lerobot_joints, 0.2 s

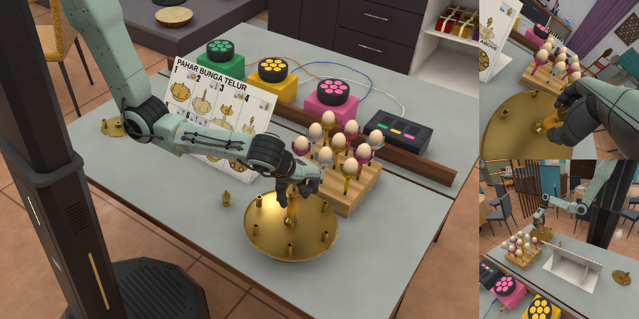R joints 74 14 89 34 -88 -67, 332 -452 175, 0 -1 -100, 100 -8 0, 46, tips 19 23 149, 31 88 150, 8 89 150, -13 48 80. Torso joints 837. Base. Camera -371 -978 1060, 52 54 -66, 72 -69 0
{"j1.pos": 74.4, "j2.pos": 14.1, "j3.pos": 88.6, "j4.pos": 34.3, "j5.pos": -88.0, "j6.pos": -66.7, "grip.pos": 40, "thumb_x.pos": 19.5, "thumb_y.pos": 23.1, "thumb_z.pos": 149.1, "index_x.pos": 31.0, "index_y.pos": 88.2, "index_z.pos": 150.1, "middle_x.pos": 7.8, "middle_y.pos": 88.8, "middle_z.pos": 150.2, "ring_x.pos": -13.4, "ring_y.pos": 48.5, "ring_z.pos": 79.5, "t1.pos": 837.1, "forward.pos": 0.0, "left.pos": 0.0, "turn_left.pos": 0.0}

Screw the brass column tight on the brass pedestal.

{"j1.pos": 74.6, "j2.pos": 20.9, "j3.pos": 78.4, "j4.pos": 37.4, "j5.pos": -97.7, "j6.pos": -84.4, "grip.pos": 41, "thumb_x.pos": 18.9, "thumb_y.pos": 22.5, "thumb_z.pos": 149.1, "index_x.pos": 31.0, "index_y.pos": 88.0, "index_z.pos": 150.1, "middle_x.pos": 7.7, "middle_y.pos": 88.4, "middle_z.pos": 149.9, "ring_x.pos": -13.5, "ring_y.pos": 48.7, "ring_z.pos": 79.0, "t1.pos": 837.1, "forward.pos": 0.0, "left.pos": 0.0, "turn_left.pos": 0.0}
